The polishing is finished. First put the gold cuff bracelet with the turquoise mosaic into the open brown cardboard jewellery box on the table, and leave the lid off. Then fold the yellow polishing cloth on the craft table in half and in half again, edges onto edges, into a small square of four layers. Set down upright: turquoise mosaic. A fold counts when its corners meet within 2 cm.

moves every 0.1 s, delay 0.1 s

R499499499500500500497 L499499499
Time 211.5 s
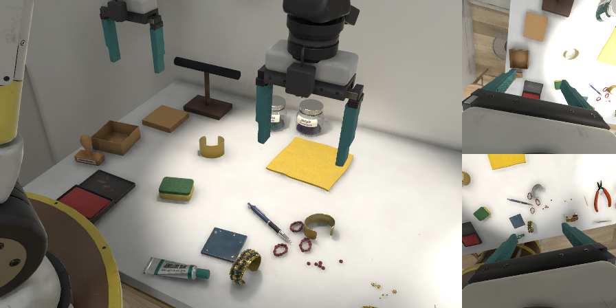C535 R526593386500600500588500453110e467483336 L448601477500600500588500453110e393496418

R497501499 L495499500
R494504498500501500492 L490499501
R491508498500502500500 L485499502500499500500
R489511497500502500485 L481498503500498500500
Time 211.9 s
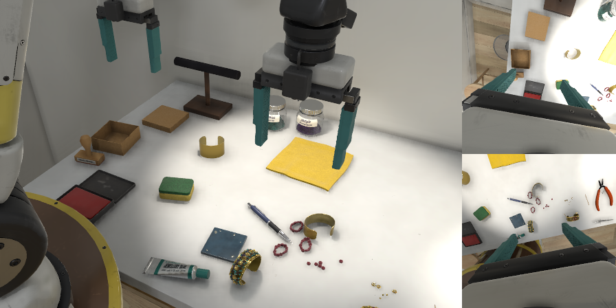C535 R525595386500600500588500452110e467482336 L446601478500600500588500453110e392496418

R487513497500503500500 L476498504500498500500
R487515498500503499492 L472498504500498500500
R486519498501503499500 L469497505500498500500
R484521497501504500492 L466497506500498500500
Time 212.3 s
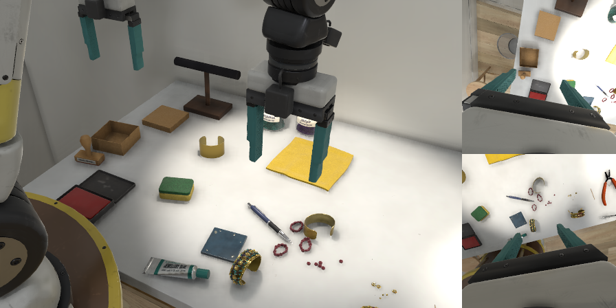C535 R519603385501600500585500448087e467482336 L433600480500600500590500456110e385493416

R484523497500504500500 L463498507500497500500
R485525497500503500493 L461499508500497500500
R486526497500503500500 L460499508500497500500
R487525497500503500494 L461497507500497500500
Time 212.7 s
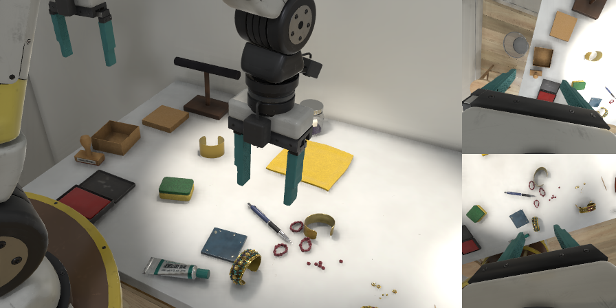C535 R512614384500600500582500443072e469483339 L416599483500600500592500460110e378491415

R489526497500503500500 L460497506500497500500
R491527498501503500495 L460497507500497500500
R493527498501502500500 L461497507500498500500
R494527498500502500497 L463497506500498500500
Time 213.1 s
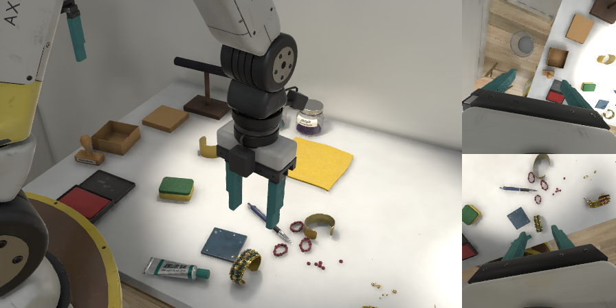C535 R509625383500600500580500440061e473485343 L401598486500600500593500463110e372490414

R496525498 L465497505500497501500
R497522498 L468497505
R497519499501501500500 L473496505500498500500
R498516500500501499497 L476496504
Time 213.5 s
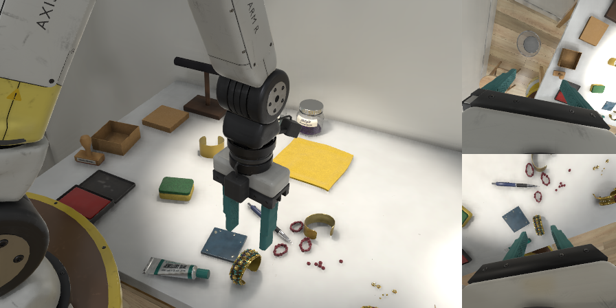C535 R507637383500600500579500438058e480491351 L385597489500600500594500467110e366489413

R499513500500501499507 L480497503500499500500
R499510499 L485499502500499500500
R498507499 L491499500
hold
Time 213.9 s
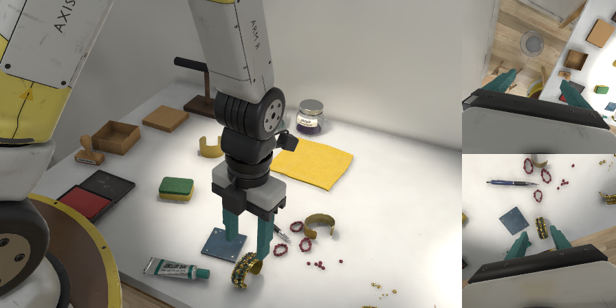C535 R507642383500600500578500437055e483493355 L378596490500600499595500468110e364489413

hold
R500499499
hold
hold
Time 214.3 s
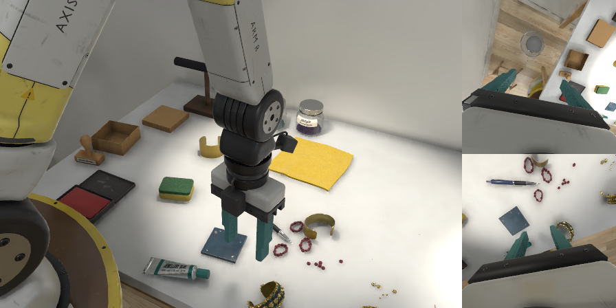C535 R507642383501600500578500438055e483493355 L378596490500600499595500468110e364489413

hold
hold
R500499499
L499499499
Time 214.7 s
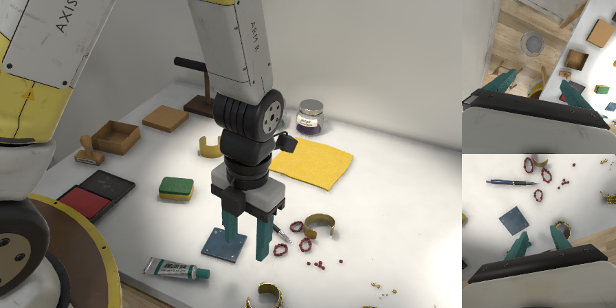C535 R507642383501600500578500438055e483493355 L378596490500600499595500468110e364489413

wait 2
R499499499500500500504
R500499498499502501500
R500500496499504501503
R500500496498505502500
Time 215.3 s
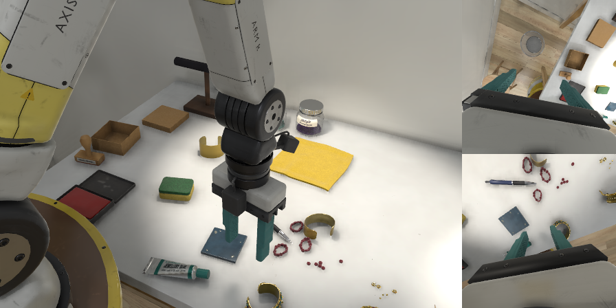C535 R507642382500600499576500435055e483493355 L378596490500600499595500468110e364489413

R500499496498505502506
R501499495498507502500
R501500494497508503506
R501500494497509504500
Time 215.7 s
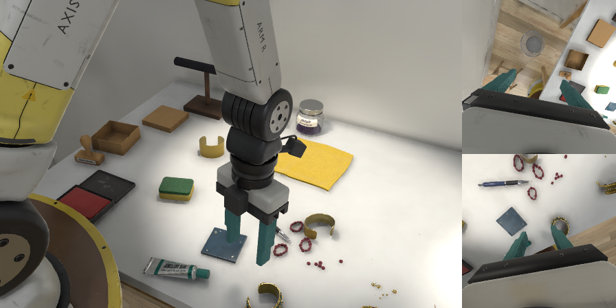C535 R507642380496600496569500428058e484494355 L378596490500600499595500468110e364489413

R501500495497510504510
R501500495497511504500
R501500494496512505504
R501499493496513506500
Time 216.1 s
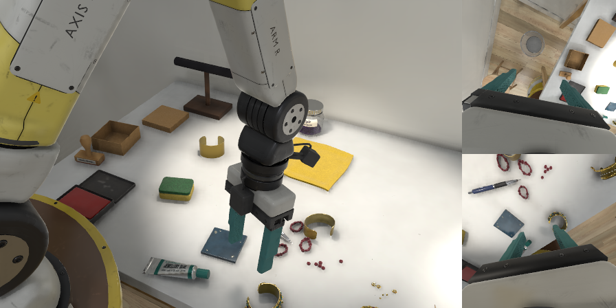C535 R508642379489599492558500418073e486495356 L378596490500600499595500468110e364489413

R500500492497513506504
R500499493497513506500
R501498493497514507504
R501499493498515507500
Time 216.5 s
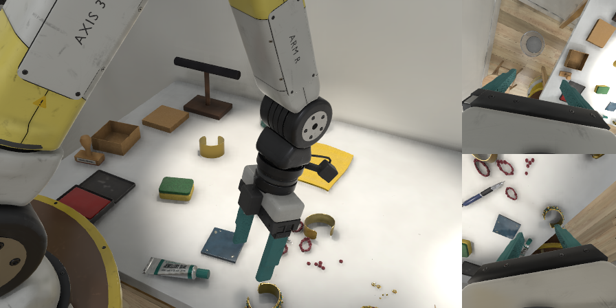C535 R508642376478597490540500408081e490498356 L378596490500600499595500468110e364489413

R501500493498515507503
R501500493498515508500
R501499494499516508503
R500499494499516508500
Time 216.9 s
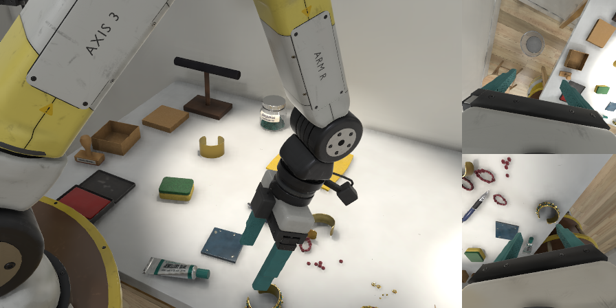C535 R509641373463593495514500401086e496502353 L378596490500600499595500468110e364489413

R500500494500516508500
R501501495500515508500
R501500495500515508504
R502500496501515507500
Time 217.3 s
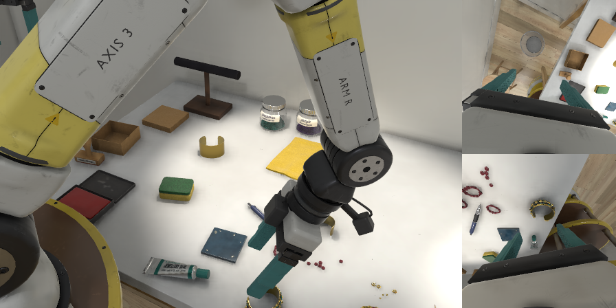C535 R510642371452588505490500401090e502506349 L378596490500600499595500468110e364489413

R501502496502515507500
R501503496502514507500
R501503496502513507503
R501503496503513506500
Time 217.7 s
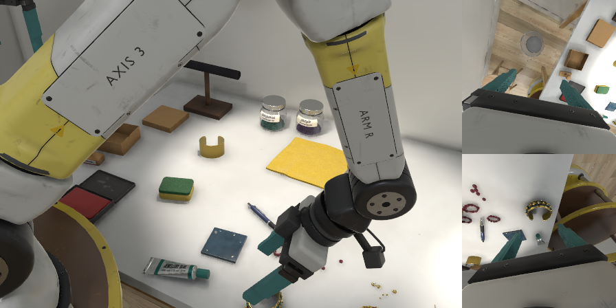C535 R510643369446582517471500404093e506509346 L378596490500600499595500468110e364489413

R501503497503512505500
R501502497503511505500
R501502497502511505500
R502503498502510504500
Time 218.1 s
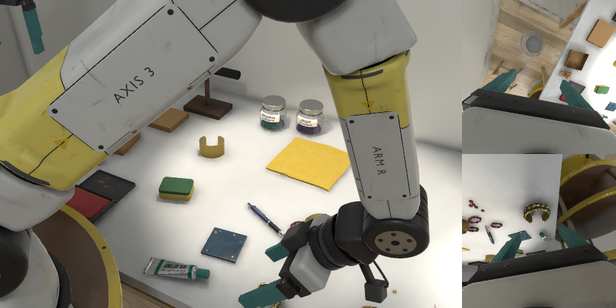C535 R511644368443577530454500411093e510513340 L378596490500600499595500468110e364489413

R501503499503508504505
R500502498503507503500
R501501498502507502503
R501500498501505502500
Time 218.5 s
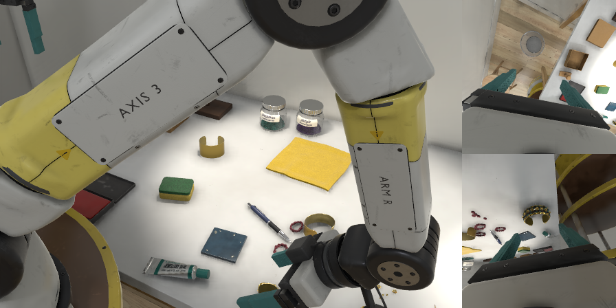C535 R512646368444572541442501419098e514516335 L378596490500600499595500468110e364489413

R500501498501504502500
hold
hold
hold
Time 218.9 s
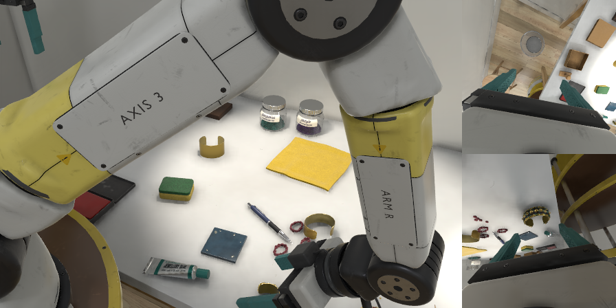C535 R512646367444571543439500421096e515518334 L378596490500600499595500468110e364489413

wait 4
R499499500
hold
hold
R498502499500500500503
R498505499500500500503
R498508500500500500503
R499510500500500499496
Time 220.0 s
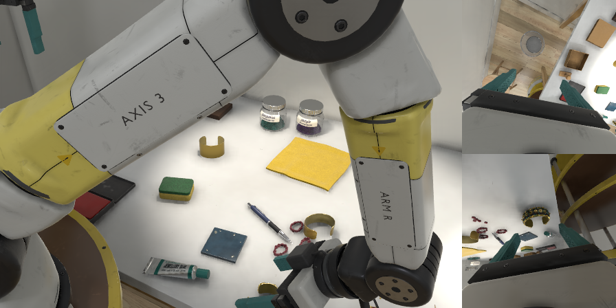C535 R512647367444571543439500421096e515518334 L378596490500600499595500468110e364489413

R499511500500500499495
R499512500
R499511500500500500495
R499510499500500500495
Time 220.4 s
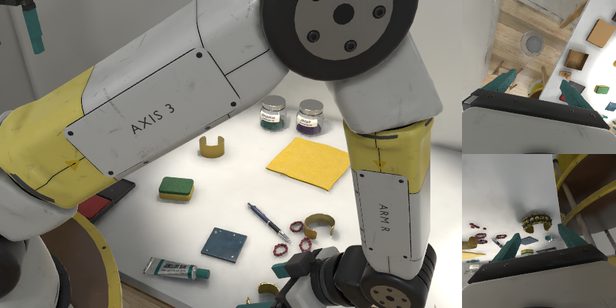C535 R512652368444571543439500421095e518522335 L378596490500600499595500468110e364489413

R499508500
R500505500
R499502500500500500506
R499501499
